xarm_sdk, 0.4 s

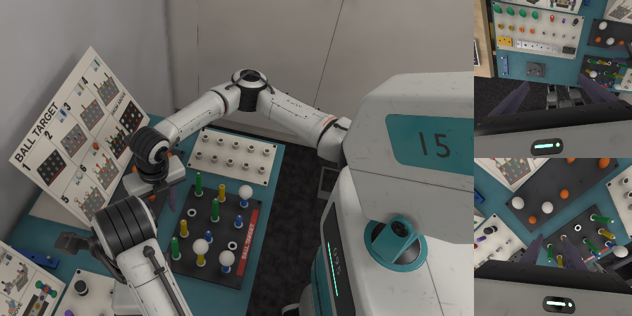R 486 -243 990, -1 0 -100, -88 -48 0, 52. L 470 59 1216, 0 0 -100, 0 -100 0, 128. Camera 374 313 1949, -7 -60 -80, -100 4 6
right.set_servo_cartesian([485.6, -242.9, 989.8, 179.8, 0.4, -61.1])
right.set_gripper_position(345)
left.set_servo_cartesian([469.7, 59.2, 1216.1, 180.0, 0.0, 0.1])
left.set_gripper_position(850)

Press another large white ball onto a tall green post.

right.set_servo_cartesian([538.8, -286.4, 949.1, 180.1, 0.0, -61.1])
left.set_servo_cartesian([469.7, 59.2, 1216.0, 180.0, 0.0, 0.1])
